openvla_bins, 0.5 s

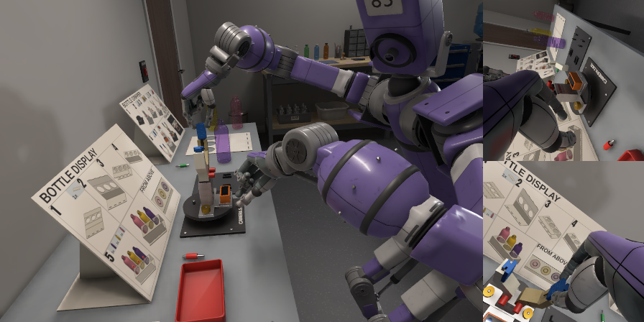R -109 -98 800, 8 91 41, -100 8 0, 9, tips 15 30 124, 15 63 125, 7 44 64, -10 42 56. L -1 77 646, -61 72 33, 4 44 -90, 12, tips 15 -28 125, 15 -65 125, 6 -44 74, -10 -40 66. Base. Camera 1354, -7 -91 -41

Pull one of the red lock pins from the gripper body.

147 93 190 130 128 128 0 128 128 128 128 128 128 128 129 128 128 128 128 127 125 136 121 128 130 31 128 128 128 128 128 128 128 128 128 128 128 128 128 128 128
